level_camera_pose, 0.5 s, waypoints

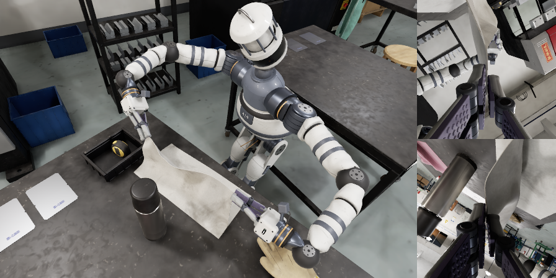R -200 674 634, 41 46 -79, 60 52 61, 2. L 113 678 383, -72 2 69, -62 -47 -63, 2. Camera 1683, 3 74 68, 100 -4 0
R450669408541546421560552561002 L528670346428502569438453437002

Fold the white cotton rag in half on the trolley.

R457680418539540417542572555000 L536680355429509570450423459000
